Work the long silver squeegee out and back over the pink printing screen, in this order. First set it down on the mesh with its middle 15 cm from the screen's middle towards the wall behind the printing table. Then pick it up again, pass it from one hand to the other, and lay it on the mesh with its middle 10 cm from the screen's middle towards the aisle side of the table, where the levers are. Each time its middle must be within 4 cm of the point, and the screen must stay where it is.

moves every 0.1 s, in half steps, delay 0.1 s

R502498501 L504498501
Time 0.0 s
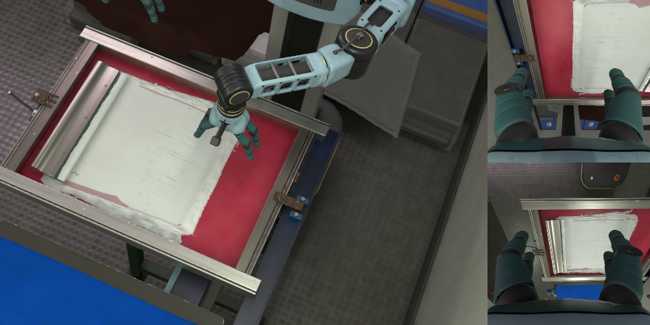C561 R461867550500600500592500461112t519434631i519566631m481566631r481434631e472803625 L520878464500600500408500539112t519566631i519434631m481434631r481566631e587837499

R500498502
R488498503496502499500
R464498504489508498500e479528515
R436502507483512498500e464554529 L503500503
R408514509481518496500e447580535
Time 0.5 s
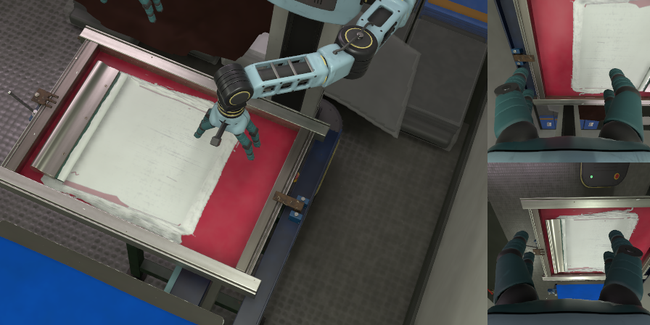C561 R459867550501600498592498460112t519434631i519566631m481566631r481434631e471804626 L520878464500600500408500540112t519566631i519434631m481434631r481566631e587837499

R386534512478520495500e436606533
R375560511480522492500e430628525
R377592502483520490500e426650507
R392624486489516490500e425664478
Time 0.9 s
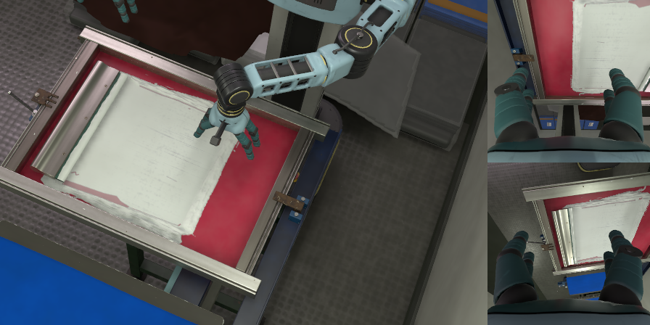C561 R442871551504599486587489451112t519434631i519566631m481566631r481434631e462819632 L520878464500600500408500539112t519566631i519434631m481434631r481566631e587837499

R415650462498510490500e431666450
R446664435507502494500e442664419
R477664411512494499500e452648390
R502652395517486504500e469624374
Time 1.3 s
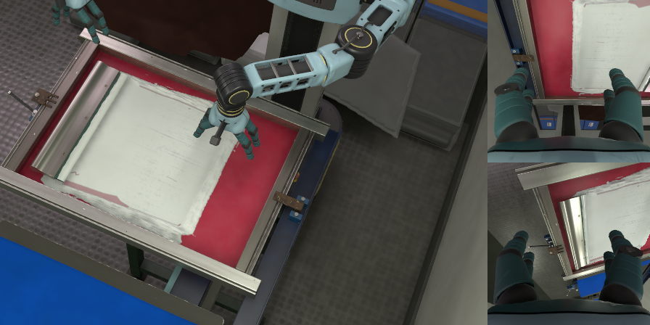C561 R426893546511598482582481446112t519434631i519566631m481566631r481434631e450845626 L520878464500600500408500539112t519566631i519434631m481434631r481566631e587837499

R523626386519480512500e483598364
R533596386521476518500e495572364
R536568397518476523500e502548376
R532544415515478521500e507526400
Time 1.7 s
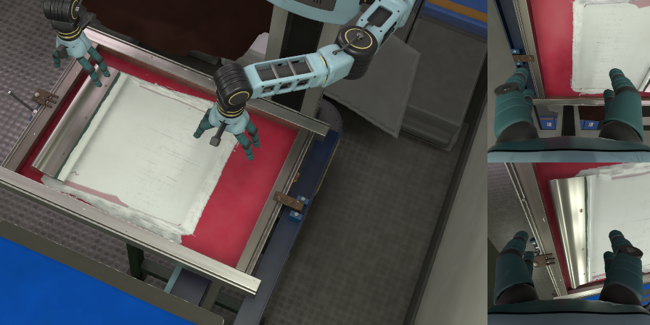C561 R427915529510599493587488452112t519434631i519566631m481566631r481434631e447863606 L520878464500600500408500539112t519566631i519434631m481434631r481566631e588837499

R525526439510484518500e508514428
R515512466505490513500e506508455
R509504484
L505498503
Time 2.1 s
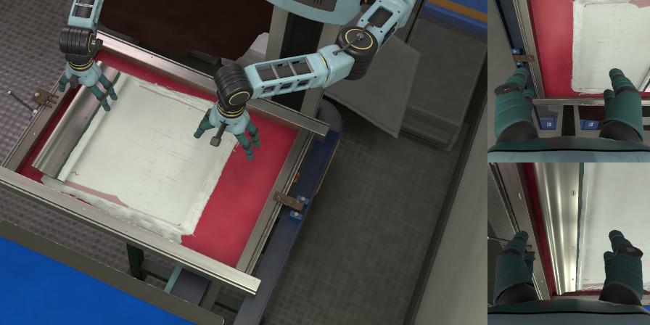C561 R431921518500600501592500461112t519434631i519566631m481566631r481434631e448866593 L520878464500600500408500539112t519566631i519434631m481434631r481566631e587837499

hold
hold
R502498501
hold
R503496503
